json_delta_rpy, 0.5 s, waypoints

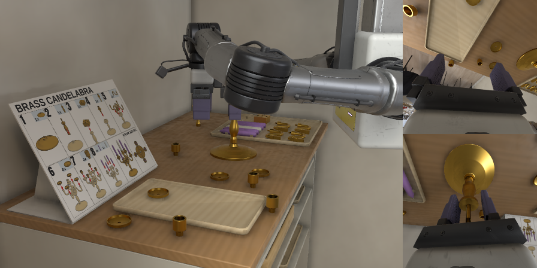R 383 -250 997, 0 0 -100, -5 100 0, 43. L 466 130 1092, 0 0 -100, 0 -100 0, 94. Base. Camera 403 1200 1321, 6 -96 -26, -100 -6 1

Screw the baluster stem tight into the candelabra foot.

{"right": {"position": {"x": 0.0, "y": -0.1, "z": 0.1}, "rotation": {"roll": 0.0, "pitch": 0.0, "yaw": 7.3}, "grip": 0.32}, "left": {"position": {"x": 0.0, "y": 0.0, "z": 0.1}}, "base": {"forward": 0.1, "left": 0.1, "turn_left": 0.0}}
